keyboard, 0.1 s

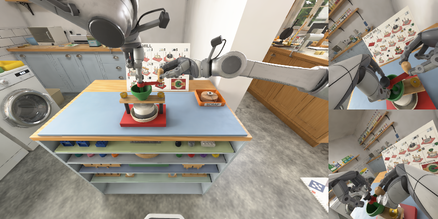R -9 161 415, -92 32 -21, -22 0 98, 17, tips 15 30 134, 26 63 135, 7 63 135, -12 46 60. L -92 162 394, 1 100 0, 25 0 -97, 24, tips 14 -23 134, 16 -79 136, 7 -47 80, -11 -43 71. Camera 381, 0 63 77, 100 0 0

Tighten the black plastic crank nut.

R> x15 L> x1
